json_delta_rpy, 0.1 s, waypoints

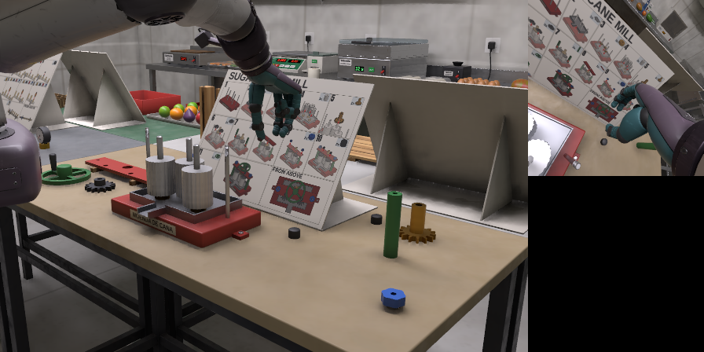R 574 5 183, 0 0 -100, 97 24 0, 35, tips 15 22 124, 23 72 125, 6 72 125, -10 41 66, -21 40 59. Base. Camera 2 -839 391, 53 80 -28, 83 -55 1

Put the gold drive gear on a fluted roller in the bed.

{"arm": {"position": {"x": 75.3, "y": -85.6, "z": -10.0}, "rotation": {"roll": -0.1, "pitch": 0.0, "yaw": -15.1}, "grip": 0.41, "thumb": {"thumb_x": 0.1, "thumb_y": -2.1, "thumb_z": 0.6}, "index": {"index_x": 0.3, "index_y": 2.4, "index_z": 1.1}, "middle": {"middle_x": 0.0, "middle_y": 0.9, "middle_z": 0.2}, "ring": {"ring_x": 0.0, "ring_y": 0.0, "ring_z": 1.0}, "little": {"little_x": 0.2, "little_y": 0.0, "little_z": -0.3}}, "base": {"forward": 0.0, "left": -0.1, "turn_left": 0.0}}
